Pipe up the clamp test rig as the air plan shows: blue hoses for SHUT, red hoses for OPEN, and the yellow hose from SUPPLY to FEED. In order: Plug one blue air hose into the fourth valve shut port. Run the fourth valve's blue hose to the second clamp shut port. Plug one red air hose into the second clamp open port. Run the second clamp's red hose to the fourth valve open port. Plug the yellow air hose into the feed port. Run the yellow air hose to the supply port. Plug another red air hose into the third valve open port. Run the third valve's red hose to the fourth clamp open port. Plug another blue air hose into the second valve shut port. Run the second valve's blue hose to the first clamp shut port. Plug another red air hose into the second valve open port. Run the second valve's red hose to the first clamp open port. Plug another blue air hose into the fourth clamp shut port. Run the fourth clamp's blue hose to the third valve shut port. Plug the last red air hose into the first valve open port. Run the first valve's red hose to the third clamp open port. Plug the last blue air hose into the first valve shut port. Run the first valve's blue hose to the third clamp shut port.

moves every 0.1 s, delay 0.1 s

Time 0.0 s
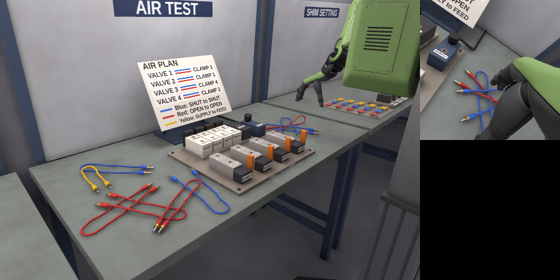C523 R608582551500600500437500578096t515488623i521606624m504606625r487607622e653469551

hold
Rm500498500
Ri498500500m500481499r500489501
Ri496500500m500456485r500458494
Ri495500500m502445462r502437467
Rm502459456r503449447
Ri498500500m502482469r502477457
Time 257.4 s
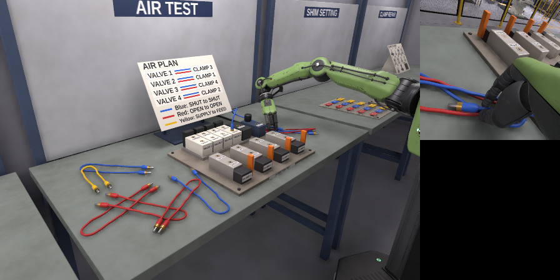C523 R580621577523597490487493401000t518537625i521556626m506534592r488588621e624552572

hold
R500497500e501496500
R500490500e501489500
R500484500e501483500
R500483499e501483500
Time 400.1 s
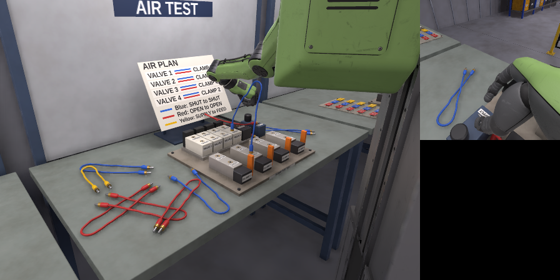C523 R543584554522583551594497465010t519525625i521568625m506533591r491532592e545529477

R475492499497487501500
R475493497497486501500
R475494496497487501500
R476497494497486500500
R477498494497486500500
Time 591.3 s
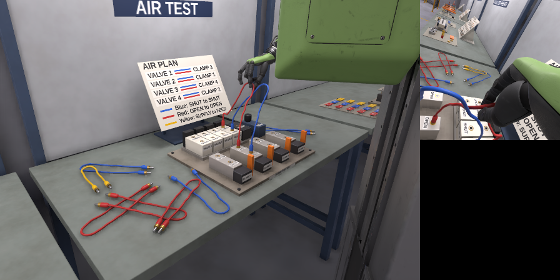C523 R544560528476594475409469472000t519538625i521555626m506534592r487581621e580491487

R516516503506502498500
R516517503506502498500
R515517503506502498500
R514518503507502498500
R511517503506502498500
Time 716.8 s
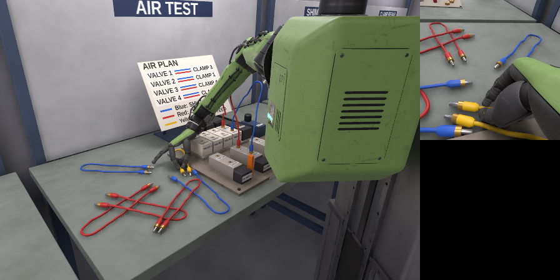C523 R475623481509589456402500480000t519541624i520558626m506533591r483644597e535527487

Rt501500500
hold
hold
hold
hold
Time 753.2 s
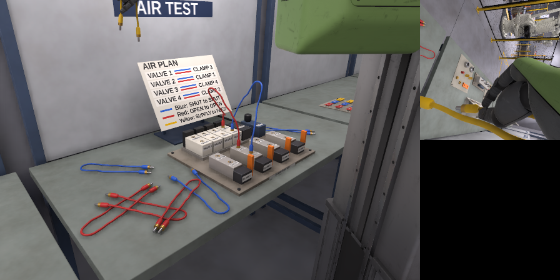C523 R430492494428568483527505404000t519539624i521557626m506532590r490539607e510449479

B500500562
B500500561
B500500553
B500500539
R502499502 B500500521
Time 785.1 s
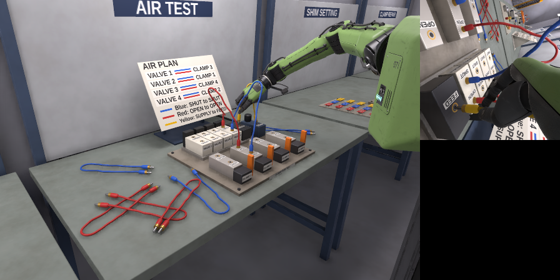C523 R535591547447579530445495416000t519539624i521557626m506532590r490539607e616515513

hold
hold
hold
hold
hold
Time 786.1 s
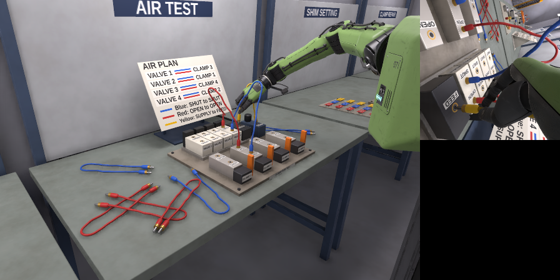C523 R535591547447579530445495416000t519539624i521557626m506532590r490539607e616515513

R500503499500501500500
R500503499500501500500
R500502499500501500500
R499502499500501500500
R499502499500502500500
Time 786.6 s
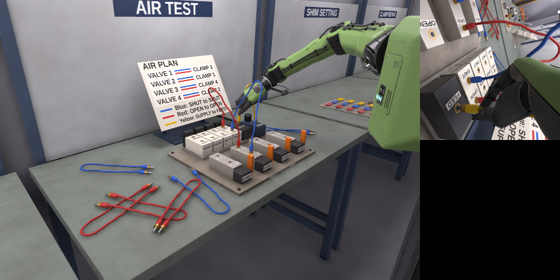C523 R535592547447579531444495418000t519539624i521557626m506532590r490539607e617516513

R500502500
hold
R500501500
hold
hold
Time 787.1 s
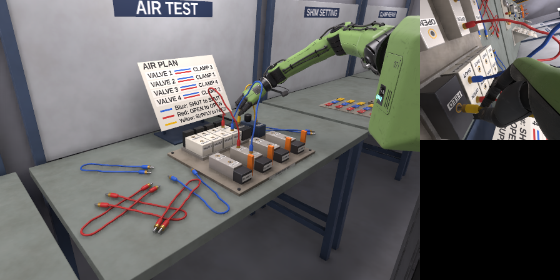C523 R534593547448579532442495419000t519539624i521557626m506532590r490539607e617516513

hold
hold
R499501500500502500500
R497501500500503500500
R496501500500503500500
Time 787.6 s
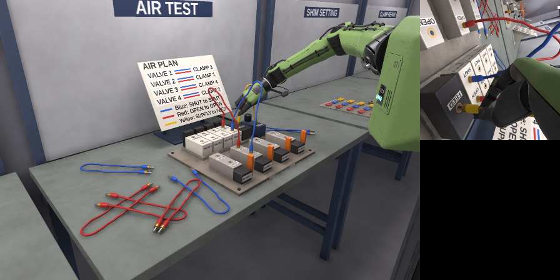C523 R534593547449579533441495420000t519539624i521557626m506532590r490539607e617516513

R497502500500504500500
R498504500
R499504500500502500500
R500503500
hold
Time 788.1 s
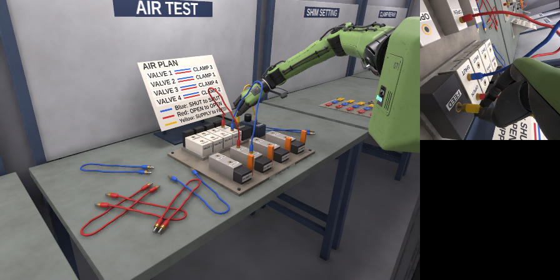C523 R533594547450579536437495423000t519539624i521557626m506532589r490539606e618517513

hold
hold
hold
hold
hold
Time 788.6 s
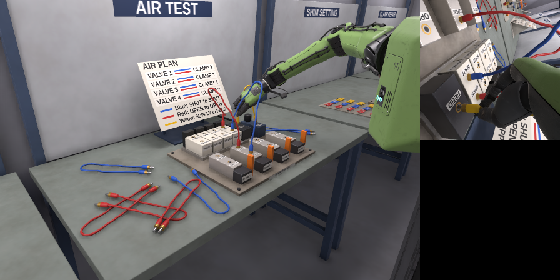C523 R533594547450579536437495423000t519539624i521557626m506532589r490539606e618517513

hold
hold
hold
hold
hold
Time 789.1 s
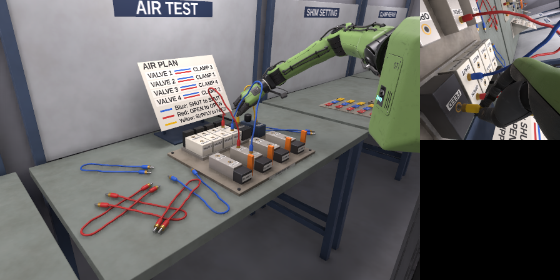C523 R533594547450579536437495423000t519539624i521557626m506532589r490539606e618517513

hold
hold
hold
hold
hold
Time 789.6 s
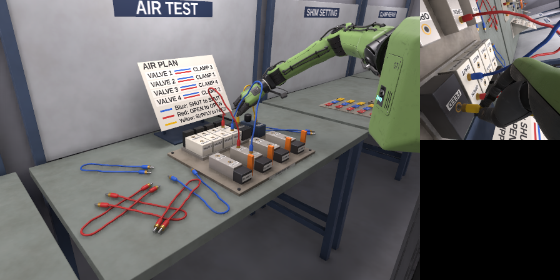C523 R533594547450579536437495423000t519539624i521557626m506532589r490539606e618517513

hold
hold
hold
hold
hold
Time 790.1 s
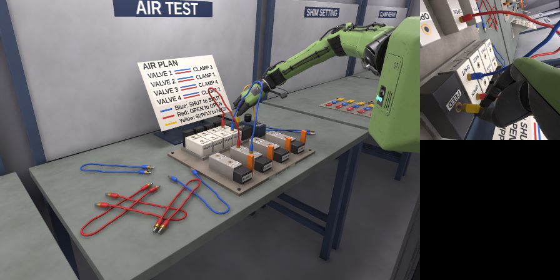C523 R533594547450579536437495423000t519539624i521557626m506532589r490539606e618517513

hold
hold
hold
hold
hold
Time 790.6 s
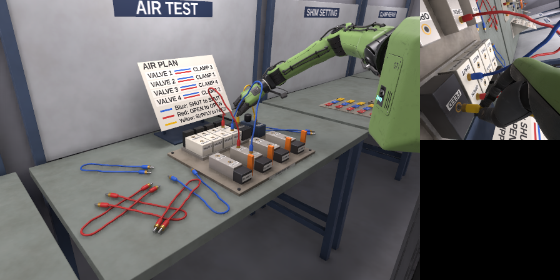C523 R533594547450579536437495423000t519539624i521556626m506532589r490539606e618517513

hold
hold
hold
hold
hold
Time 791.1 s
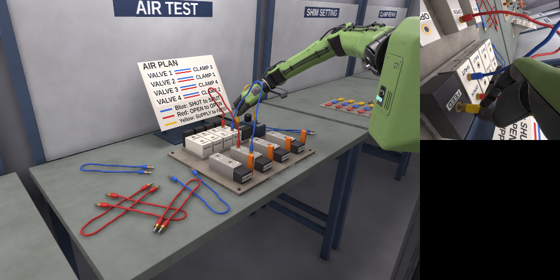C523 R533594547450579536437495423000t519539624i521556626m506532589r490539606e618517513

hold
hold
hold
hold
hold
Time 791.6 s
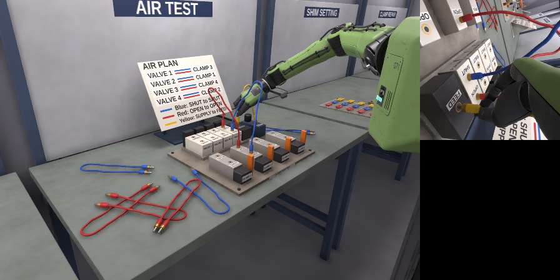C523 R533594547450579536437495423000t519539624i521556626m506532589r490539606e618517513

hold
hold
hold
hold
hold
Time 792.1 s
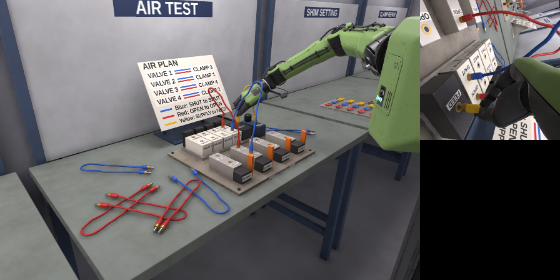C523 R533594547450579536437495423000t519539624i521556626m506532589r490539606e618517513

hold
hold
hold
hold
hold
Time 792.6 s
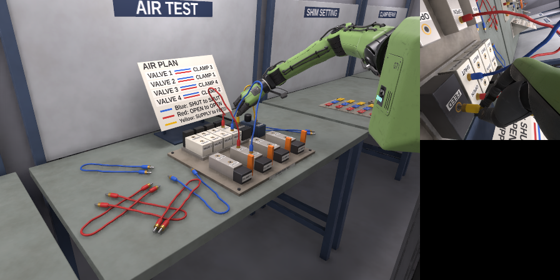C523 R533594547450579536437495423000t519539624i521556626m506532589r490539606e618517513

hold
hold
hold
hold
hold
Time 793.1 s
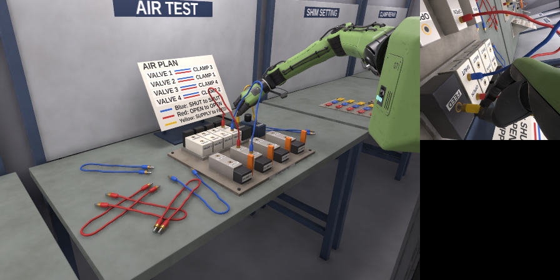C523 R533594547450579536437495423000t519539625i521556626m506532589r490539606e618517513

hold
hold
hold
hold
hold
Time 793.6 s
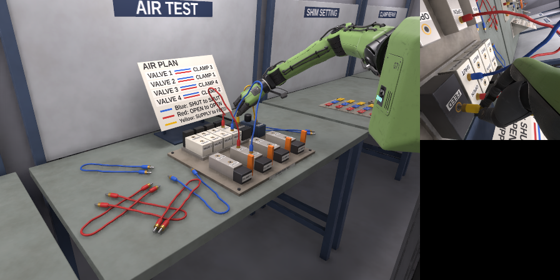C523 R533594547450579536437495423000t519539625i521556626m506532589r490539606e618517513

hold
hold
hold
hold
hold
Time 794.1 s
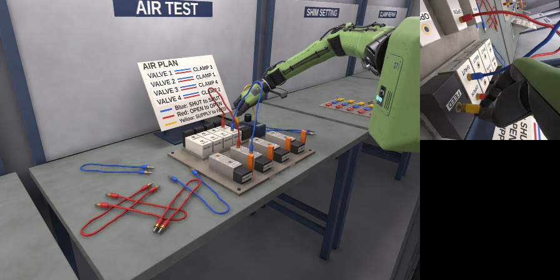C523 R533594547450579536437495423000t519539625i521556626m506532589r490539606e618517513

hold
hold
hold
hold
hold
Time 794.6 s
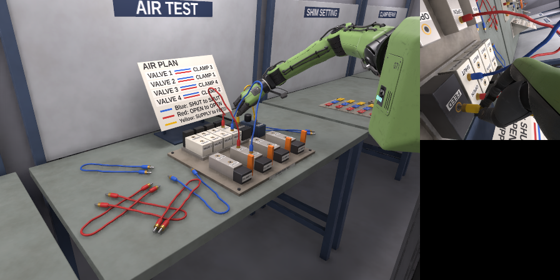C523 R533594547450579536437495423000t519539625i521556626m506532589r490539606e618517513

hold
hold
hold
hold
hold
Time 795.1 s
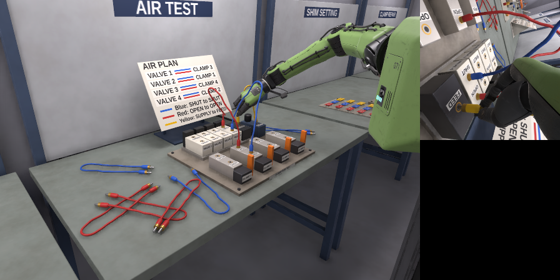C523 R533594547450579536437495423000t519539625i521556626m506532589r490539606e618517513

hold
hold
hold
hold
hold
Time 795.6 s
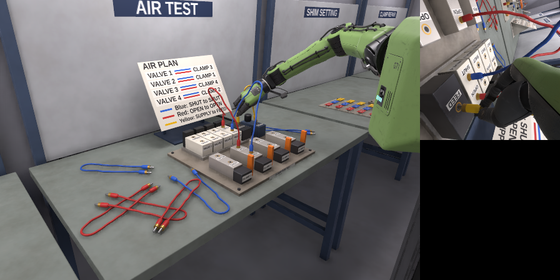C523 R533594547450579536437495423000t519539625i521556626m506532589r490539606e618517513

hold
hold
hold
hold
hold
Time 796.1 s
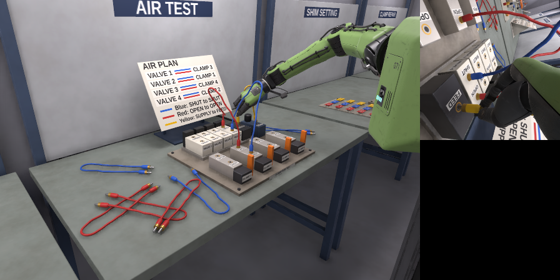C523 R533594547450579536437495423000t519539625i521556626m506532589r490539606e618517513

hold
hold
hold
hold
hold
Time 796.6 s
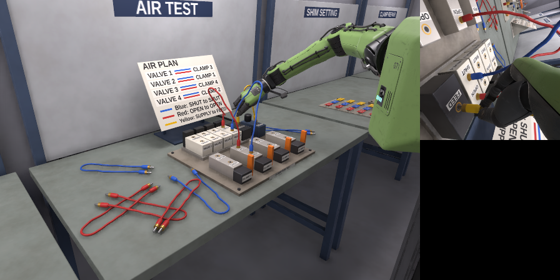C523 R533594547450579536437495423000t519539625i521556626m506532589r490539606e618517513

R501502499501499500500
R501502499502498501500
R502503499502497502500
R502503499503496503500
R502503499504496503500
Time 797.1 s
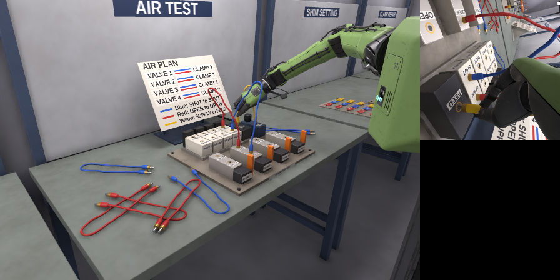C523 R533594547447577536440496420000t519539625i521556626m506532589r490538606e618518513

R502503499504496502500
R502502499504496502500
R502502499504497503500
R501503499503497503500
R501503500503497503500
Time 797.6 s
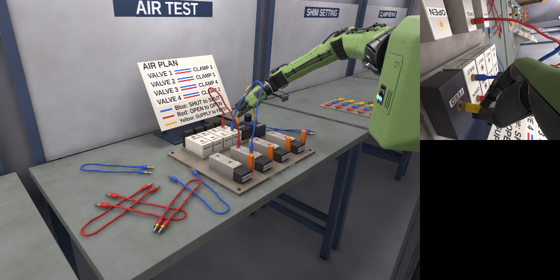C523 R534595547441571538445498416000t519539625i521556626m506532589r490538606e621520513

R501503500503497503500
R501504500502498502500
R501505499501499501500
R500505499500500500500
R500504500500501500500
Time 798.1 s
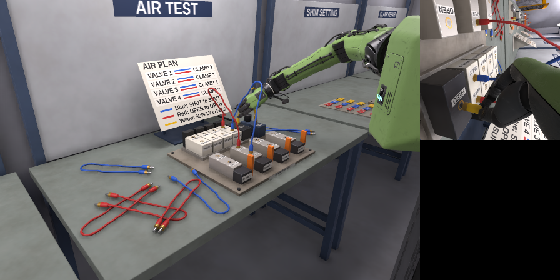C523 R534596546437567538448500415000t520540624i521555625m506532589r490538605e622522513

hold
hold
hold
hold
hold
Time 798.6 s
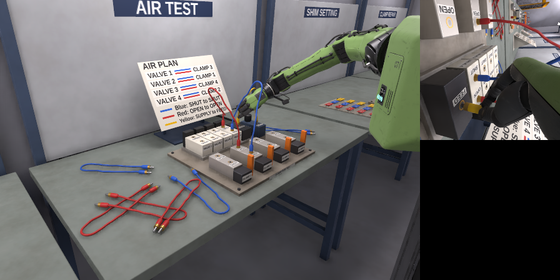C523 R534596546437567539447500415000t520540624i521555625m506532589r490537604e623523513

hold
hold
hold
hold
hold
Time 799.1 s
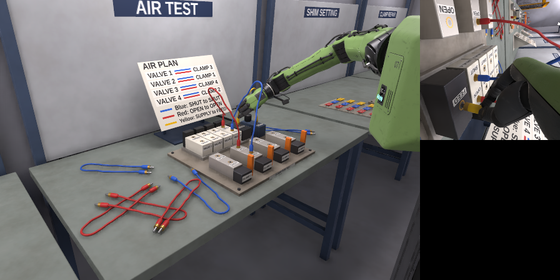C523 R534596546437567539447500415000t520540624i521555625m506532589r490537604e623523513

hold
hold
hold
hold
hold
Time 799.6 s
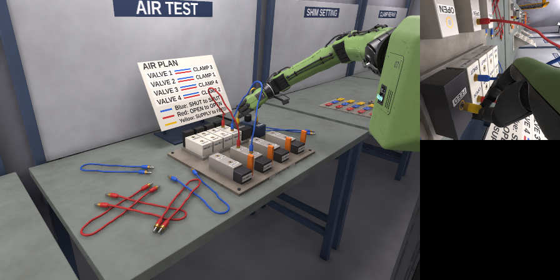C523 R534596546437567539447500415000t520540624i521555625m506532589r490537604e623523513

hold
hold
hold
hold
hold
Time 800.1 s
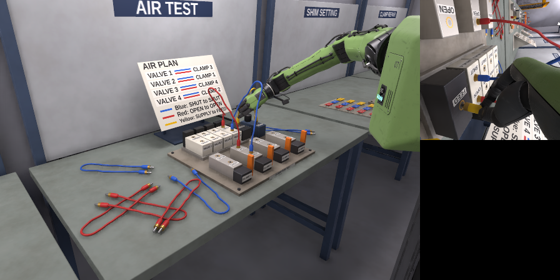C523 R534596546437567539447500415000t520540624i521555625m506532589r490537604e623523513

hold
hold
hold
hold
hold
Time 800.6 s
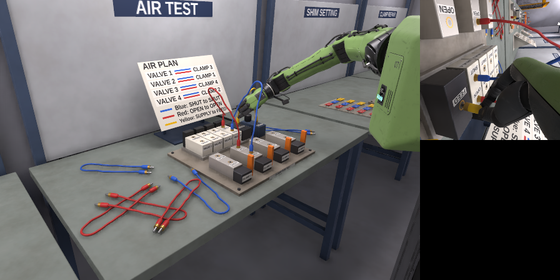C523 R534596546437567539447500415000t520540624i521555625m506532589r490537604e623523513

hold
hold
hold
hold
hold
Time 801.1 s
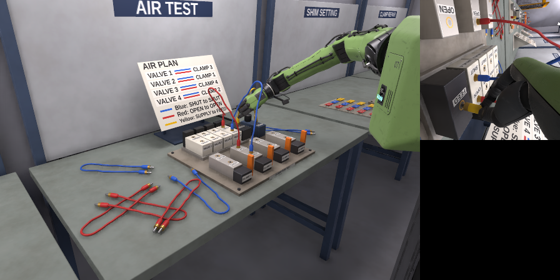C523 R534596546437567539447500415000t520540624i521555625m506532589r490537604e623523513

hold
hold
hold
hold
hold
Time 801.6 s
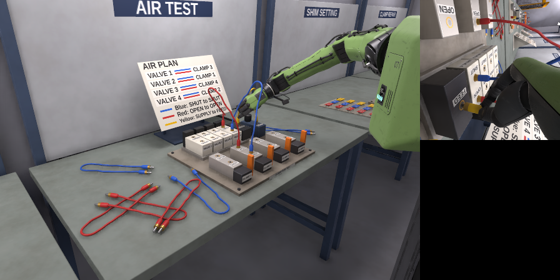C523 R534596546437567539447500415000t520540624i521555625m506532589r490537604e623523513

hold
hold
hold
hold
hold
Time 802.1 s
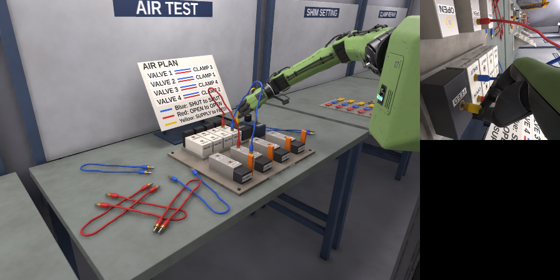C523 R534596546437567539447500415000t520540624i521555625m506532589r490537604e623523513

hold
hold
hold
hold
hold
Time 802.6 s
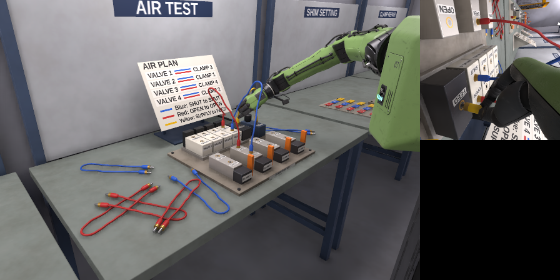C523 R534596546437567539447500415000t520540624i521555625m506532589r490537604e623523513

hold
hold
hold
hold
hold
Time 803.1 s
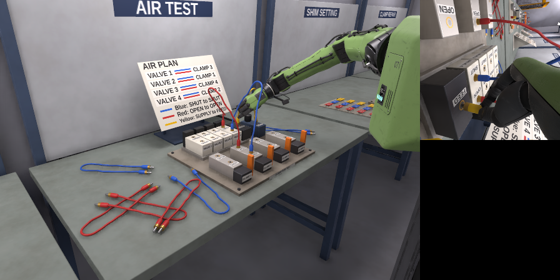C523 R534596546437567539447500415000t520540624i521555625m506532589r490537604e623523513

hold
hold
hold
hold
hold
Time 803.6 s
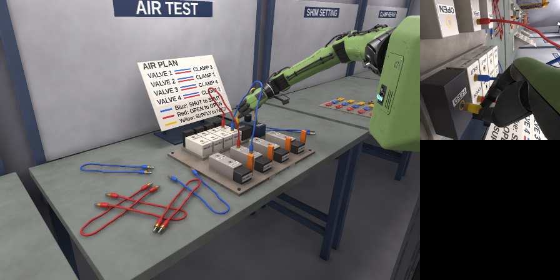C523 R534596546437567539447500415000t520540624i521555625m506532589r490537604e623523513

hold
hold
hold
hold
hold
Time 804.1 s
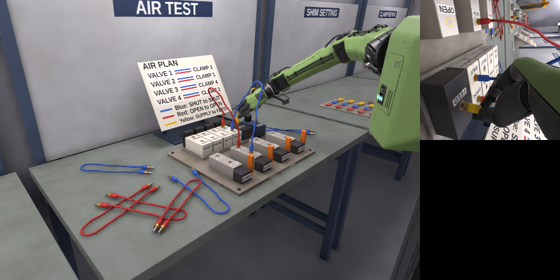C523 R534596546437567539447500415000t520540624i521555625m506532589r490537604e623523513

hold
hold
hold
hold
hold
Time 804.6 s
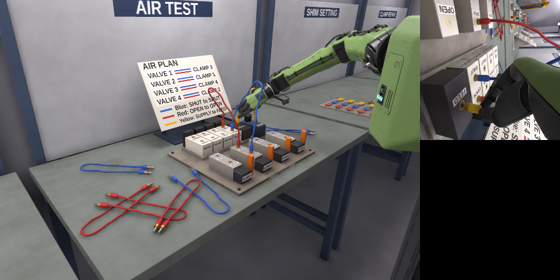C523 R534596546437567539447500415000t520540624i521555625m506532589r490537604e623523513

hold
hold
hold
hold
hold
